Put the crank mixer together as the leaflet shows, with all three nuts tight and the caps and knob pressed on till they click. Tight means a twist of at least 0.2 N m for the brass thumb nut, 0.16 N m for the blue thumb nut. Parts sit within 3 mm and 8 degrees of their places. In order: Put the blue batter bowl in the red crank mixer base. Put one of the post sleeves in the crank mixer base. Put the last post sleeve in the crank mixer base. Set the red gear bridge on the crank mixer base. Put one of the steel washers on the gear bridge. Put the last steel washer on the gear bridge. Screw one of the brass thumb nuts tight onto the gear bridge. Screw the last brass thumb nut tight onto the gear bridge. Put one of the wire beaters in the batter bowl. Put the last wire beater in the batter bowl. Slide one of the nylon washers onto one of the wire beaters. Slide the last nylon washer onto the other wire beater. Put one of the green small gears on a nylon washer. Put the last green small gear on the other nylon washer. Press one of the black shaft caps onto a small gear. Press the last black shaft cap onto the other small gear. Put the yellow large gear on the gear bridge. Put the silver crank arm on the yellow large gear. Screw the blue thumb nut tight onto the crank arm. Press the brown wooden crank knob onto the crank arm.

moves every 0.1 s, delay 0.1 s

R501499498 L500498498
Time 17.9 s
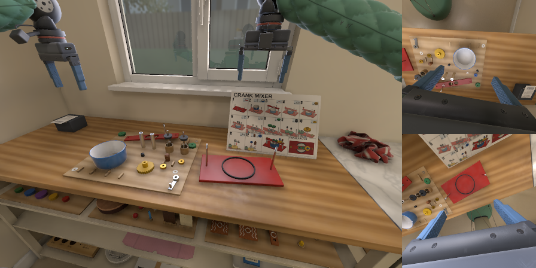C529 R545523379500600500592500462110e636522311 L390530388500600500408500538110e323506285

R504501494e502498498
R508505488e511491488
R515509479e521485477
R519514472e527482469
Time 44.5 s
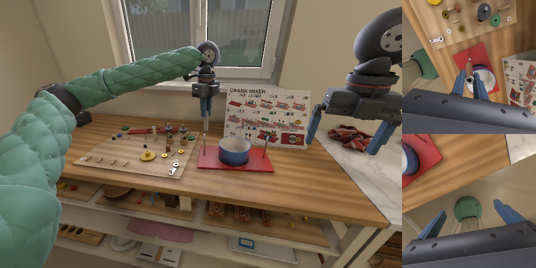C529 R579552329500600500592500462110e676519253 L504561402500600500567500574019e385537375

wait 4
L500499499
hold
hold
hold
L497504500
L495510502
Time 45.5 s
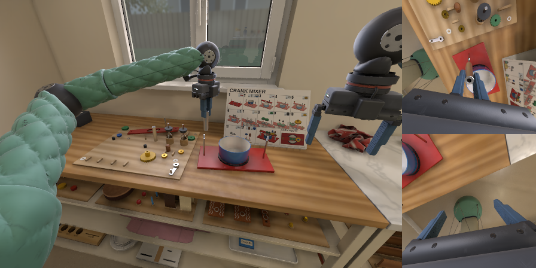C529 R579552329500600500592500462110e676519253 L504561403500600500567500574019e385537375

L495512502
L497510500
L499505499
hold
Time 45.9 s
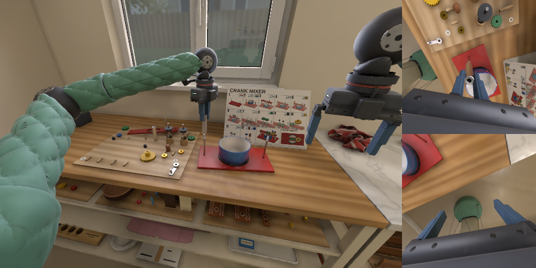C529 R579552329500600500592500462110e676519252 L503566403500600500567500574019e383540374

hold
L500500499
L500502499
L500503499
L500503499
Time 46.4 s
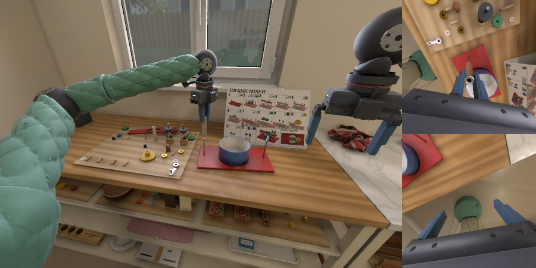C529 R579552329500600500592500462110e676519253 L503567404500600500567500574019e383540374

L500506499
L500508499
L500510499e503504502
L500509498
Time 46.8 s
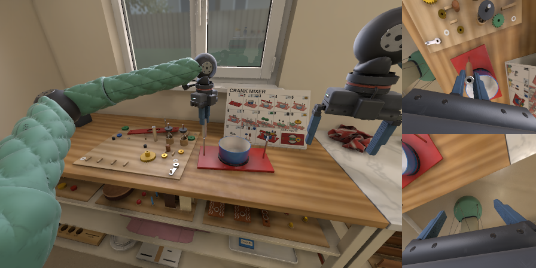C529 R579552329500600500592500462110e676519253 L503571404500600500567500574019e383542374

L500504498
hold
hold
L501500499
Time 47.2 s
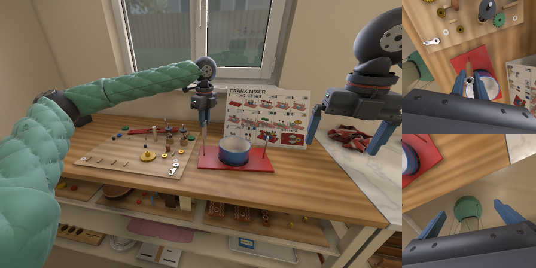C529 R579552329500600500592500462110e676519253 L503572404500600500567500574019e383542375

L501498499
hold
L500499499
hold
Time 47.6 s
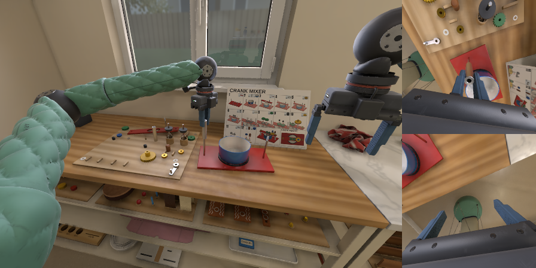C529 R579552329500600500592500462110e676519253 L503572404500600500567500574019e383542374

hold
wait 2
L500499498
hold
hold
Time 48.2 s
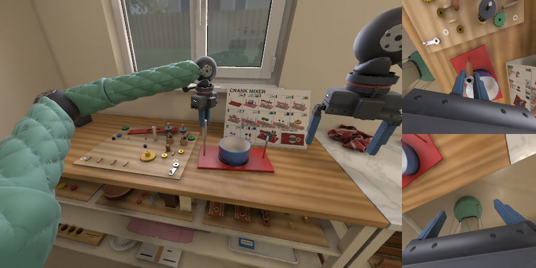C529 R579552329500600500592500462110e676519253 L503572404500600500567500574019e383542374

hold
hold
L501499499
hold
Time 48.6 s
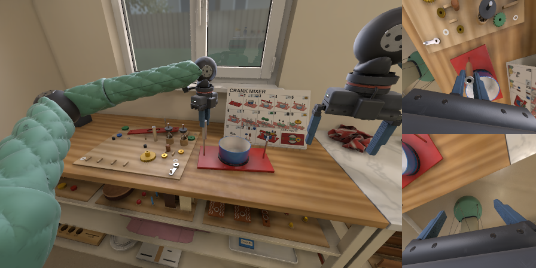C529 R579552329500600500592500462110e676519253 L503572403500600500567500574019e383542374

L500498499
L499499499
L499500499
L500501499
